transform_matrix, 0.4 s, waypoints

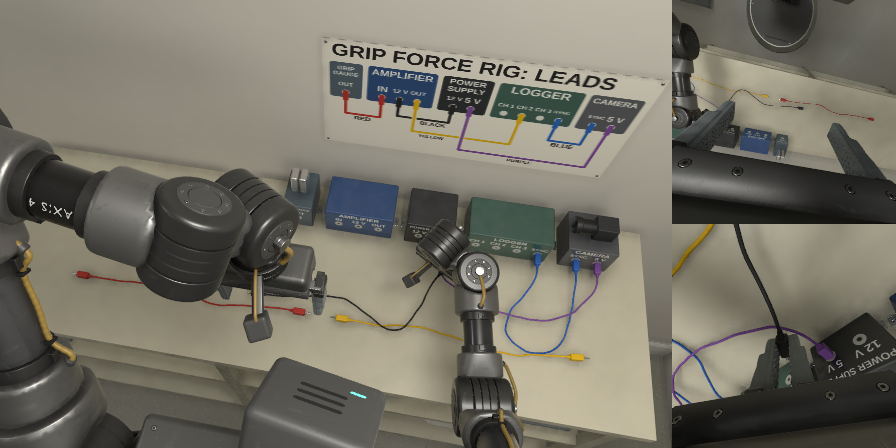R 605 -179 72, 22 -14 -97, 52 85 0, 13. L 304 89 547, 0 0 -100, 0 100 0, 110. Base. Camera 57 -42 1235, 47 9 -88, 18 -98 -1
right matrix: -0.825 0.520 0.222 0.605 0.501 0.854 -0.136 -0.179 -0.260 -0.001 -0.965 0.072; gripper: 0.013
left matrix: -1.000 -0.001 0.000 0.304 -0.001 1.000 -0.001 0.089 0.000 -0.001 -1.000 0.547; gripper: 0.110
base: 0.000 0.000 0.000

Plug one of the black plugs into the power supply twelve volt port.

right matrix: -0.950 0.179 0.255 0.629 0.174 0.984 -0.042 -0.131 -0.258 0.005 -0.966 0.071; gripper: 0.008
